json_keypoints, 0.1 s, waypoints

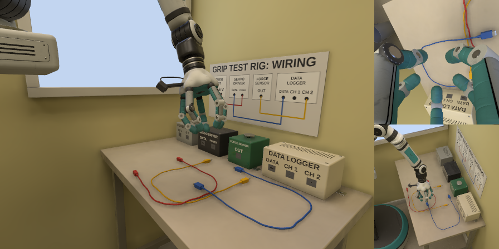R 456 -301 210, -3 -39 -92, 96 26 -14, 49, tips 0 -33 147, 31 -10 147, 19 26 147, -19 26 147, -31 -10 147. Camera 100 -670 315, 61 77 -20, 79 -62 1
{"arm": {"points": [459.6, -254.1, 320.8, 422.3, -309.6, 215.2, 488.7, -291.8, 205.3], "thumb": [0.0, -33.0, 146.7], "index": [31.2, -10.2, 146.7], "middle": [19.0, 26.5, 146.6], "ring": [-19.0, 26.5, 146.6], "little": [-31.2, -10.3, 146.7]}}

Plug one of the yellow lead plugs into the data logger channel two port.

{"arm": {"points": [467.0, -257.1, 311.4, 435.9, -302.0, 199.0, 504.9, -295.8, 198.8], "thumb": [0.0, -33.0, 146.9], "index": [31.0, -10.3, 146.7], "middle": [19.3, 26.7, 146.7], "ring": [-19.3, 26.7, 146.7], "little": [-31.0, -10.3, 146.7]}}
